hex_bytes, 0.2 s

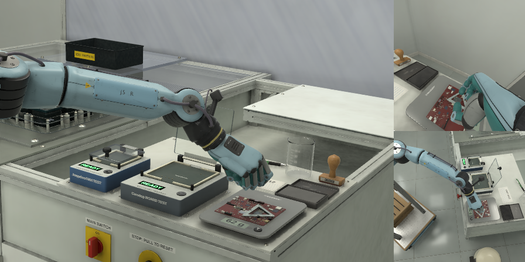R 137 525 1337, 21 91 36, 90 -4 -44, 11, tips 18 28 107, 18 64 108, 6 44 74, -10 40 66, -21 39 60. Camera 605, 1 29 96, 100 -4 0

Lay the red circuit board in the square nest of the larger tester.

7768498E97CE82E961EEC7FE81B7F48097E97F5800800800800800800800800800
